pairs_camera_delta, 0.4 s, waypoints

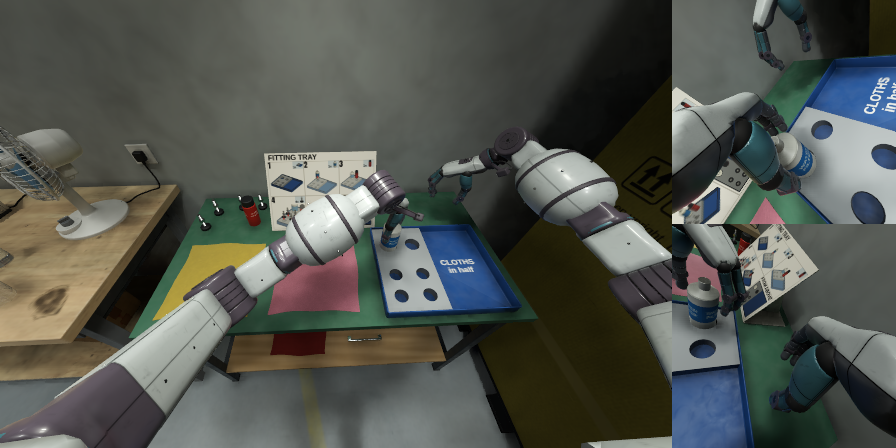R 402 -104 828, -1 70 72, -82 -41 40, 61, tips 21 17 153, 30 99 155, 6 99 155. L 191 15 767, 0 70 71, -50 62 -61, 83, tips 21 -6 154, 33 -110 155, 9 -109 155. Base. Head -3 46. Camera 680, 0 -70 -72

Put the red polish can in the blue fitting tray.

R: position x=+0 y=+0 z=+0 rotation rx=-0.2 ry=+0.6 rz=+0.5 grip=-1 thumb thumb_x=+0 thumb_y=+0 thumb_z=+0 index index_x=+0 index_y=+0 index_z=+0 middle middle_x=+0 middle_y=+0 middle_z=+0 | L: position x=-30 y=-45 z=-44 rotation rx=+0.1 ry=+0.0 rz=+0.0 grip=+1 thumb thumb_x=+0 thumb_y=+0 thumb_z=+0 index index_x=+0 index_y=+0 index_z=+0 middle middle_x=+0 middle_y=+0 middle_z=+0 | base forward=+0 left=+0 turn_left=+0.0 | head pan=-0.7 tilt=-0.3
